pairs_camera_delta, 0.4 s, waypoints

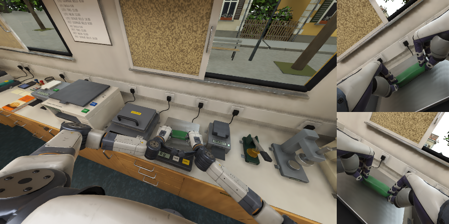R 122 169 713, -17 28 94, 7 -95 30, 1, tips 16 36 126, 22 52 126, 4 53 126, -12 47 122, -27 49 110. L 12 148 733, 24 33 91, -27 93 -27, 1, tips 15 -35 125, 20 -52 126, 4 -51 126, -12 -47 122, -28 -49 110. Base. Head 18 45. Camera 1567, 0 -71 -71

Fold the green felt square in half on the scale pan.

R: position x=-3 y=+15 z=-4 rotation rx=-0.5 ry=+0.0 rz=-0.1 grip=-1 thumb thumb_x=+1 thumb_y=+20 thumb_z=-7 index index_x=-2 index_y=-11 index_z=-4 middle middle_x=+0 middle_y=-6 middle_z=-3 ring ring_x=+0 ring_y=+1 ring_z=+0 little little_x=+0 little_y=+0 little_z=+0 | L: position x=-4 y=+14 z=-4 rotation rx=-0.6 ry=+0.0 rz=+0.0 grip=-1 thumb thumb_x=+1 thumb_y=-17 thumb_z=-6 index index_x=-1 index_y=+11 index_z=-4 middle middle_x=+1 middle_y=+5 middle_z=-3 ring ring_x=+0 ring_y=+0 ring_z=+0 little little_x=+0 little_y=+0 little_z=+0 | base forward=+0 left=+0 turn_left=+0.0
